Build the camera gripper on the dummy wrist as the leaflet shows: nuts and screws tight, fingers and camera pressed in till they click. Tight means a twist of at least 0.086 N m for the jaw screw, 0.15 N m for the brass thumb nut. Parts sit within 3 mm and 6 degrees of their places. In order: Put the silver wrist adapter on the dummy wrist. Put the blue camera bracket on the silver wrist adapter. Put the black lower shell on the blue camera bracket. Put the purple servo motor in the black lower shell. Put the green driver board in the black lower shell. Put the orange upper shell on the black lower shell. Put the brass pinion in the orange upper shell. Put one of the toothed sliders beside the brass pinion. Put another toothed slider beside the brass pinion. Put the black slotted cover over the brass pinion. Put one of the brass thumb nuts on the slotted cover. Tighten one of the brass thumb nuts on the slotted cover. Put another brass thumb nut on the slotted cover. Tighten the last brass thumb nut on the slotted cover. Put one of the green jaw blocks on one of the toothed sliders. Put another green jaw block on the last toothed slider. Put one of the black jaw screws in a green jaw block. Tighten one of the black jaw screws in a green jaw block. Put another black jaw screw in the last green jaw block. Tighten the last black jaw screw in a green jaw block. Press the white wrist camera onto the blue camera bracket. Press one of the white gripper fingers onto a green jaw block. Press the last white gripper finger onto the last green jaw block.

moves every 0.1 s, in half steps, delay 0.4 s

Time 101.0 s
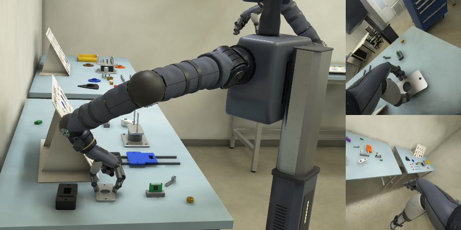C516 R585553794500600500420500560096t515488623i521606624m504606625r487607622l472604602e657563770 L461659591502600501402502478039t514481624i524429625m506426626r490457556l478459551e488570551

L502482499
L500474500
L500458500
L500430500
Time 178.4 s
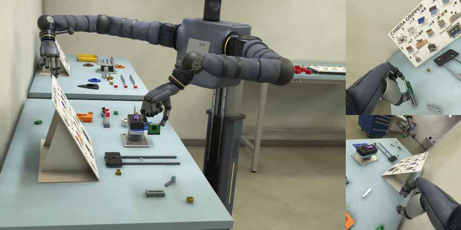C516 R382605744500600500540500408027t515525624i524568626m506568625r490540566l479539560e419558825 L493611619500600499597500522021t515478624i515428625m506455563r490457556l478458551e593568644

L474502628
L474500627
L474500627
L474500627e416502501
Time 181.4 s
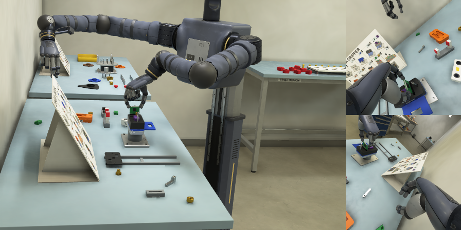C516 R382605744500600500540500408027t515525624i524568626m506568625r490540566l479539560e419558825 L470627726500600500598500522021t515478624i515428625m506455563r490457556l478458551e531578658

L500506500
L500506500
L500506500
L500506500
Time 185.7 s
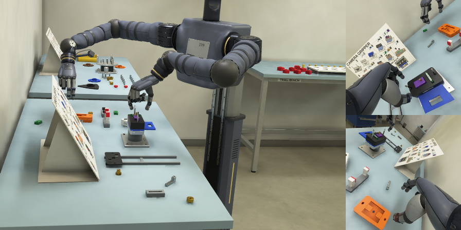C516 R397633769500600500519500402070t515504624i524589626m507589625r490540566l479539560e431565853 L476623705498600499598502522029t515483624i515423625m506456574r490460566l479461559e548574648

R501528502 L527474380
L529474381
R500502500 L530472383e568480506
L528472383
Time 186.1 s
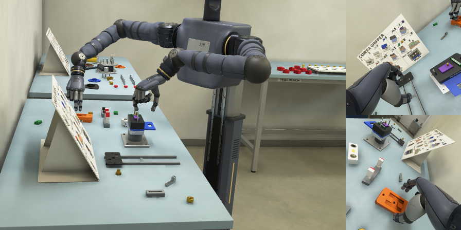C516 R403648780500600499510499401070t515504624i524589626m507589625r490540566l479539560e438565862 L483617681499600500598501522029t515483624i515423625m506456574r490460566l479461559e573568643

L528472382
L528472382
L526476389
L522478404
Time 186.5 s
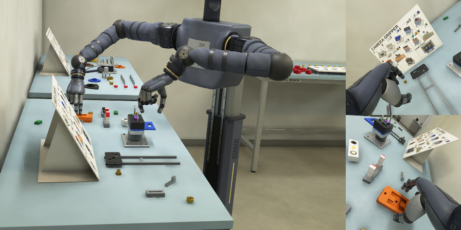C516 R403650780500600500510500401070t515504624i524589626m507589625r490540566l479539560e437566861 L489612655499600500598501522029t515483624i515423625m506456574r490460566l479461559e591564643

L517486434
L509492470
L502498495
hold
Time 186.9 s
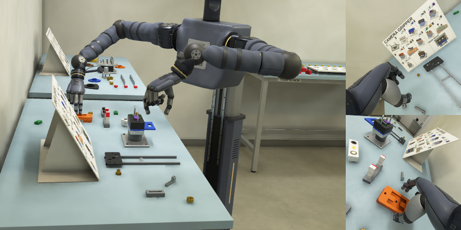C516 R403650780500600500510500401070t515504624i524589626m507589625r490540566l479539560e437566861 L495606631499600500598501522029t515483624i515423625m506456574r490460566l479461559e598563645

hold
R501516497
R500530496502500499500
R499532498
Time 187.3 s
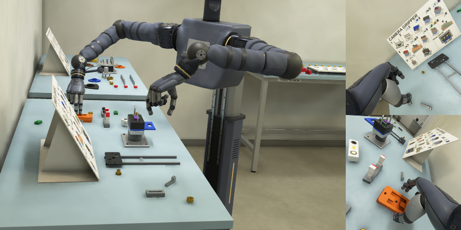C516 R403650780500600500510500401070t515504624i524589626m507589625r490540566l479539560e437566861 L497604625499600500598501522029t515483624i515423625m506456574r490460566l479461559e599563645

R498524501
R501522502
R502518499
R500512500
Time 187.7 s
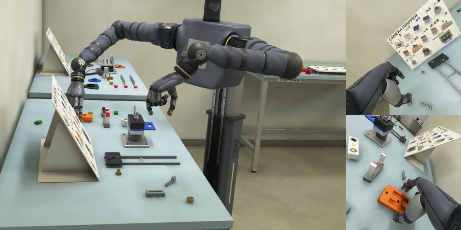C516 R403654779500600500510500401070t515504624i524589626m507589625r490540566l479539560e436567859 L497604625499600500598501522029t515483624i515423625m506456574r490460566l479461559e599563645

hold
hold
hold
Rt500505500i500496500m500495500
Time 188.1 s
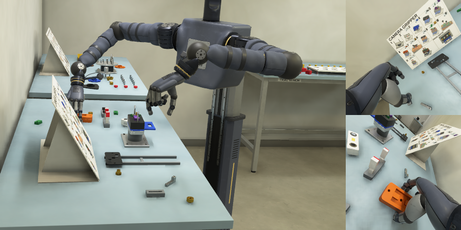C516 R403659779500600500510500401070t515504624i524589626m507589625r490540566l479539560e435568858 L497604625499600500598501522029t515483624i515423625m506456574r490460566l479461559e599563645

hold
Rm500495500
Rt500504500i500496500m500495500
Rt500504500i500496500m500495500
Rt500504500i500496500m500495500 L500500500
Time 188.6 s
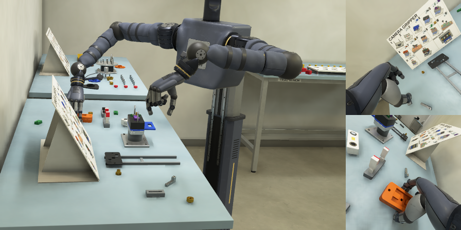C516 R403659779500600500510500401066t515506625i524587626m507587625r490540566l479539560e435568857 L497604625499600500598501522029t515483624i515423625m506456574r490460566l479461559e599563645

Rt500504500i500495500m500499500
Rt500499500i500495500
Ri499500500m500499500
Rt500508499i499497499m500495499l500500499
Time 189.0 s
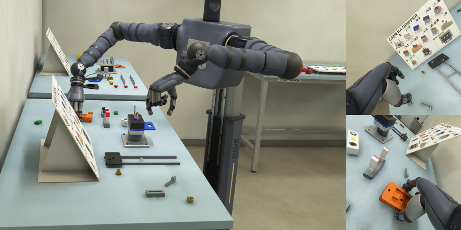C516 R403659779500600500510500401056t515511625i524582626m506581626r490540566l479539560e435568857 L497605625499600500598501522029t515483624i515423625m506456574r490460566l479461559e599563645

Rt501517498i499494499m500492498r500500497l500500497
Rt501522497i499490499m500490498
Rr500500497
Rt501521497i499489499m499488498r500500497l501501498
Rl501501498
Rr500500497l501501498
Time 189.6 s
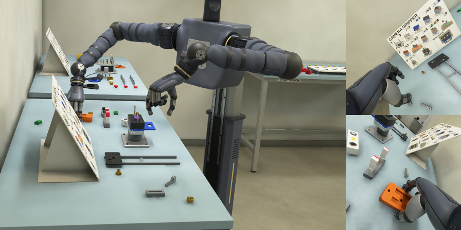C516 R403659779500600500510500401052t515512624i523579625m507579625r490540565l479539558e435568857 L497605625499600500598501522029t515483624i515423625m506456574r490460566l479461559e599563645

Rm500489497r500500497l500500498
R500492500
R500480500r499501497l500500498
R500462500
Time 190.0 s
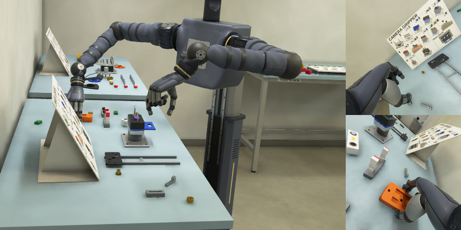C516 R403659779500600500510500401051t515513624i523579625m506579626r491540561l479540555e435568857 L497605625499600500598501522029t515483624i515423625m506456574r490460566l479461559e599563645

R500442500
R502416499r500501499l500501499
R502396499
R501382497
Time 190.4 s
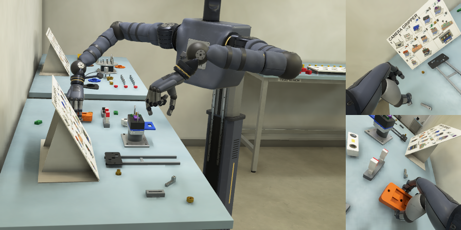C516 R403657779500600500510500401051t515513624i523578625m506578625r490540558l479540553e435567858 L497605625500600500598500522029t515483624i515423625m506456574r490460566l479461559e599563645

R501378497499498498500r500502499
R517392484499486498500
R545420457500468500500
R568452434502452499500
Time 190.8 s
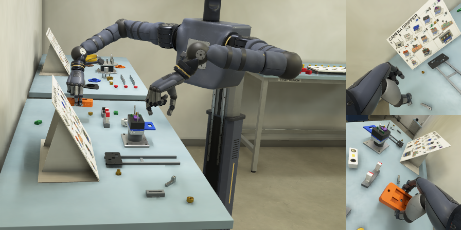C516 R403637779500600500510500401051t515513624i523578625m506578625r490541557l478541552e440565863 L497605625500600500598500522029t515483624i515423625m506456574r490460566l479461559e599563645

R581478420502442499500e449498446
R587494415499438498500
R589500414499438498500
R590500416499438498500
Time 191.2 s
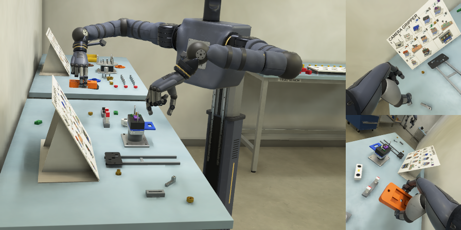C516 R409617773500600500526500403051t515513624i523578625m506578625r490543556l478542551e441563865 L497604625499600500598501522029t515483624i515423625m506456574r490460566l479461559e599563645

R590498416500438500500
R587498415500438500500
R587500415500438500500
R588500417499438498500
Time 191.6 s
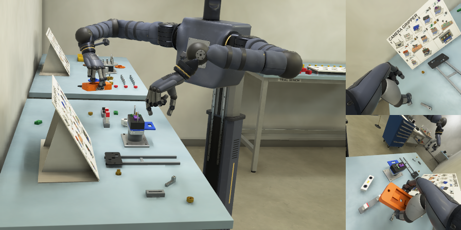C516 R428616756500600501566500425051t515513624i523578625m506578625r490543556l478542551e429564850 L497605625500600500598500522029t515483624i515423625m506456574r490460566l479461559e599562645

R590498416499440498500
R588498417497440499500
R588498417498438501500
R578506428500446500500
